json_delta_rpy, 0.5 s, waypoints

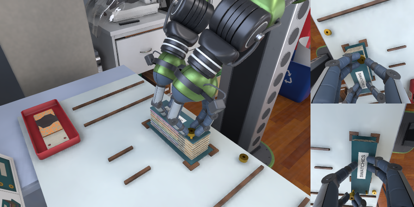R 462 117 95, 0 0 -100, -98 -18 -1, 20, tips 0 -19 145, 12 18 147, -12 18 146. L 484 218 109, 0 0 -100, 94 -33 0, 9, tips 0 14 145, 12 -13 146, -12 -12 146. Base. Camera 749 465 446, -46 -66 -60, -81 59 -3

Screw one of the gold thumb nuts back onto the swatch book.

{"right": {"position": {"x": -1.1, "y": -0.8, "z": -3.7}, "rotation": {"roll": -0.2, "pitch": 0.1, "yaw": 0.1}, "grip": 0.15, "thumb": {"thumb_x": 0.0, "thumb_y": 0.7, "thumb_z": 0.1}, "index": {"index_x": 0.0, "index_y": -0.2, "index_z": 0.1}, "middle": {"middle_x": 0.0, "middle_y": -1.0, "middle_z": 0.0}}, "left": {"position": {"x": -1.4, "y": 0.6, "z": -1.9}, "rotation": {"roll": 3.4, "pitch": 0.2, "yaw": 0.0}, "grip": 0.06, "thumb": {"thumb_x": 0.0, "thumb_y": -0.7, "thumb_z": -0.5}, "index": {"index_x": 0.0, "index_y": 1.7, "index_z": -0.8}, "middle": {"middle_x": 0.0, "middle_y": 0.2, "middle_z": 0.0}}, "base": {"forward": 0.1, "left": -0.1, "turn_left": 0.0}}
